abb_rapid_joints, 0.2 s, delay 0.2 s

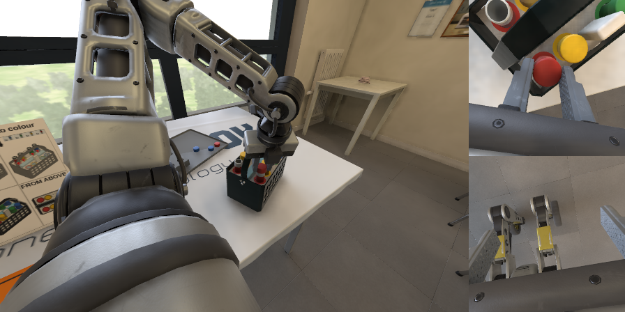R joints 107 49 -70 112 -65 115 -109, 351 -198 1047, 0 0 -100, 0 -100 0, 110. L joints -15 131 16 136 -79 69 121, 329 317 914, 14 27 -95, 90 -44 0, 29. Torso joints 302. Base. Head 58 36. Camera 87 74 1191, 43 69 -59, 85 -53 0
T_ROB_R: MoveAbsJ [107.3,48.9,-69.9,111.6,-65.1,115.4,-109.5], vmax, fine, tool0;
T_ROB_R: g_MoveTo 110.0;
T_ROB_L: MoveAbsJ [-14.6,131.3,15.7,135.6,-79.5,68.8,120.6], vmax, fine, tool0;
T_ROB_L: g_MoveTo 28.9;
Set_torso [301.9];
Set_base [0.0,0.0,0.0];
Set_head [58.0,35.9];

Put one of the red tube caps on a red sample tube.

T_ROB_L: MoveAbsJ [-15.7,131.2,15.1,136.1,-81.2,67.6,121.9], vmax, fine, tool0;
T_ROB_L: g_MoveTo 0.0;
Set_head [57.9,35.9];
